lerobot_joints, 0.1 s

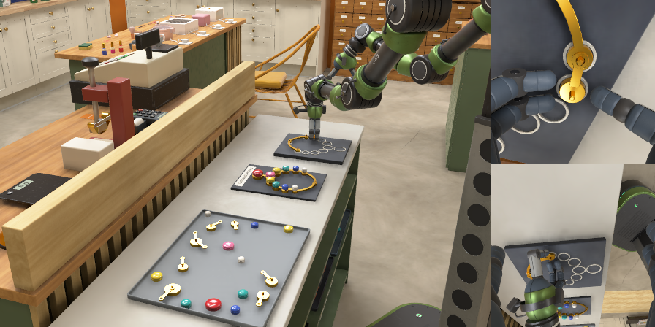R joints 9 37 69 36 -83 146, 700 -231 992, -14 22 -97, -84 -54 0, 126, tips 0 -75 146, 12 74 147, -12 74 147. L joints -22 35 49 17 -49 152, 668 -48 841, -3 2 -100, 72 -69 -3, 28, tips 0 23 130, 12 -22 131, -12 -22 131. Torso joints 683. Base. Camera -712 1380 1608, 72 -57 -41, -62 -79 0
{"right_j1.pos": 9.3, "right_j2.pos": 37.3, "right_j3.pos": 69.1, "right_j4.pos": 35.6, "right_j5.pos": -83.0, "right_j6.pos": 146.4, "right_grip.pos": 100, "right_thumb_x.pos": 0.0, "right_thumb_y.pos": -74.9, "right_thumb_z.pos": 145.6, "right_index_x.pos": 11.5, "right_index_y.pos": 73.6, "right_index_z.pos": 146.7, "right_middle_x.pos": -11.5, "right_middle_y.pos": 73.6, "right_middle_z.pos": 146.7, "left_j1.pos": -22.5, "left_j2.pos": 35.2, "left_j3.pos": 49.0, "left_j4.pos": 17.5, "left_j5.pos": -49.2, "left_j6.pos": 151.8, "left_grip.pos": 22, "left_thumb_x.pos": 0.0, "left_thumb_y.pos": 23.3, "left_thumb_z.pos": 130.1, "left_index_x.pos": 11.5, "left_index_y.pos": -22.2, "left_index_z.pos": 131.2, "left_middle_x.pos": -11.5, "left_middle_y.pos": -22.1, "left_middle_z.pos": 131.0, "t1.pos": 683.5, "forward.pos": 0.0, "left.pos": 0.0, "turn_left.pos": 0.0}

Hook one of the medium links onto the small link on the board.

{"right_j1.pos": 9.3, "right_j2.pos": 37.3, "right_j3.pos": 69.2, "right_j4.pos": 35.6, "right_j5.pos": -83.1, "right_j6.pos": 146.4, "right_grip.pos": 100, "right_thumb_x.pos": 0.0, "right_thumb_y.pos": -74.8, "right_thumb_z.pos": 145.6, "right_index_x.pos": 11.5, "right_index_y.pos": 73.6, "right_index_z.pos": 146.8, "right_middle_x.pos": -11.5, "right_middle_y.pos": 73.6, "right_middle_z.pos": 146.8, "left_j1.pos": -22.2, "left_j2.pos": 33.4, "left_j3.pos": 55.7, "left_j4.pos": 17.2, "left_j5.pos": -53.5, "left_j6.pos": 152.4, "left_grip.pos": 23, "left_thumb_x.pos": 0.0, "left_thumb_y.pos": 23.4, "left_thumb_z.pos": 130.0, "left_index_x.pos": 11.5, "left_index_y.pos": -22.3, "left_index_z.pos": 131.1, "left_middle_x.pos": -11.5, "left_middle_y.pos": -22.2, "left_middle_z.pos": 131.0, "t1.pos": 683.5, "forward.pos": 0.0, "left.pos": 0.0, "turn_left.pos": 0.0}
